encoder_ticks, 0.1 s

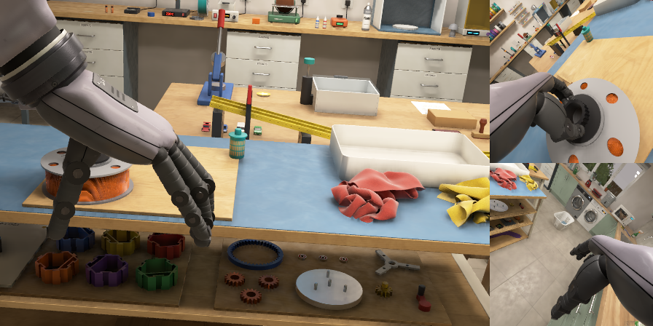R joints -44 117 120 18 -27 101, 487 -386 321, 0 0 -100, 100 0 0, 96, tips 15 -12 123, 26 105 124, 5 106 125, -16 106 122, -40 102 103. L joints -2 14 93 -17 -71 59, 442 440 103, -1 0 -100, -59 -81 1, 47, tips 15 -14 125, 23 -77 125, 5 -76 125, -12 -42 56, -28 -39 51. Torso joints 801. Base. Camera 462 -867 557, 24 91 -35, 97 -23 6
1551,3382,3418,2258,1738,3198,96,15,-12,123,26,105,124,5,106,125,-16,106,122,-40,102,103,2031,2210,3105,1855,1239,2721,47,15,-14,125,23,-77,125,5,-76,125,-12,-42,56,-28,-39,51,801,0,0,2048

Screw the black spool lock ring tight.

1551,3383,3418,2256,1738,3201,96,15,-12,123,26,105,124,5,106,125,-16,106,122,-40,102,103,1967,2305,3162,2076,1381,2444,32,18,-51,114,21,-58,121,5,-58,119,-11,-41,56,-27,-39,52,801,0,0,2048
